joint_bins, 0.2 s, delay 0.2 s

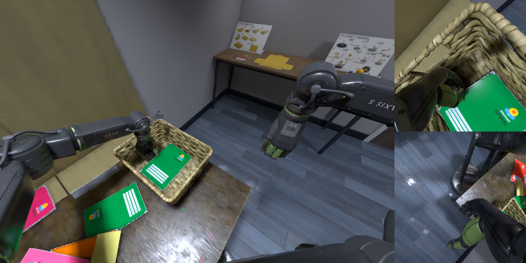R joints 117 72 -106 124 -77 94 84, 365 -327 999, 50 -31 -81, -69 43 -59, 80, tips 15 -1 125, 22 94 126, 4 94 125, -13 95 122, -27 94 107. L joints 81 28 -102 76 -101 73 -83, 528 134 782, -36 -36 -86, -61 -61 51, 9, tips 16 -41 123, 21 -64 124, 4 -65 125, -13 -66 121, -27 -68 109. Torso joints 388. Base. Head -8 46. Camera 103 -12 1358, 69 -10 -72, -14 -99 0

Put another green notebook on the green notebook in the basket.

128 128 128 128 128 128 128 215 128 128 128 128 128 128 128 128 128 128 128 128 128 128 128 146 131 137 141 140 148 133 50 128 137 130 128 125 130 128 127 129 128 127 129 128 128 128 128 128 128 128 128 128
